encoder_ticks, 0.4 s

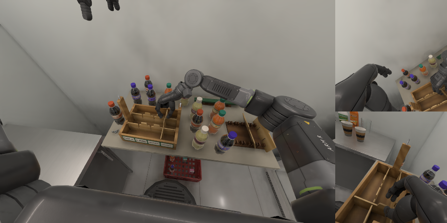R joints 78 20 -82 85 109 -62 -21, 403 66 1047, -31 6 -95, 10 99 3, 17, tips 15 31 124, 23 63 126, 6 63 125, -10 39 64, -22 39 59. L joints 124 41 -63 96 90 -115 55, 389 199 1441, 0 0 -100, -100 0 0, 96, tips 15 12 123, 24 -105 124, 6 -106 125, -10 -40 66, -22 -39 60. Torso joints 397. Head 7 50. Camera 69 10 1484, 64 8 -77, 12 -99 0
2936,2273,1113,3019,3287,1339,1812,17,15,31,124,23,63,126,6,63,125,-10,39,64,-22,39,59,3455,2514,1335,3140,3074,736,2669,96,15,12,123,24,-105,124,6,-106,125,-10,-40,66,-22,-39,60,397,2129,2617

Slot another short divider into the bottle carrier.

3003,2301,1154,2933,3356,1203,1681,17,15,31,124,23,63,126,6,63,125,-10,40,65,-22,39,59,3455,2514,1335,3141,3074,736,2671,96,15,12,123,24,-106,124,5,-106,125,-10,-40,66,-21,-39,61,397,2129,2617
